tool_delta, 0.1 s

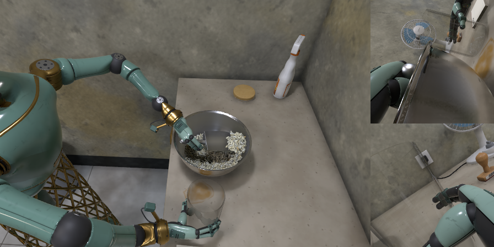R 54 705 305, 62 20 76, 77 -1 -63, 81, tips 13 -18 99, 18 89 103, 3 88 106. L 46 677 514, 62 76 -19, -32 46 82, 0, tips 12 -44 101, 17 -33 101, 4 -40 104. Camera 771, 0 73 68, 100 0 0

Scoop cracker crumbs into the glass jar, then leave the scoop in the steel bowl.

R500500500500500500498t499506502i500488503m500488500 L496497499503495501500t513477485i497520485m500509495
